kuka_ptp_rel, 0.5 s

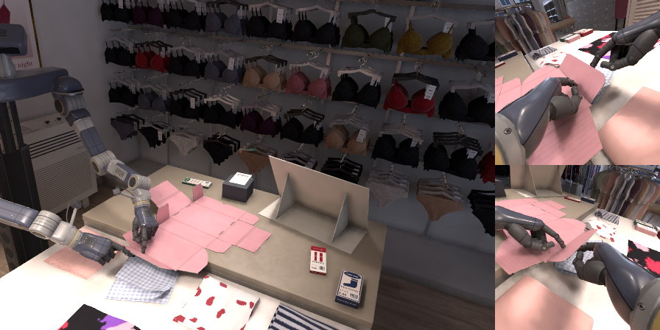R joints 37 65 -88 56 98 -32 -5, 665 -136 22, 1 46 -89, 96 23 14, 0, tips 33 78 95, 26 109 121, 6 40 64, -9 37 59, -22 38 55. L joints -5 44 -15 47 40 -46 -7, 669 -26 -1, 1 -45 -89, -95 29 -15, 0, tips 33 -78 94, 26 -111 121, 6 -40 64, -10 -37 59, -22 -38 55. Torso joints 610. Base. Camera 1460 -783 820, -40 82 -41, 88 46 7

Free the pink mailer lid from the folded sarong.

R: PTP_REL {A1 -2.49, A2 2.44, A3 -3.38, A4 2.42, A5 -6.49, A6 2.89, A7 10.66}
R: SET_index({index_x 1.2, index_y -0.7, index_z 0.3})
L: PTP_REL {A1 -0.07, A2 0.15, A3 0.01, A4 -0.30, A5 0.05, A6 0.12, A7 -0.07}
L: GRIP(0.1)
L: SET_index({index_x -0.2, index_y 1.7, index_z 0.1})
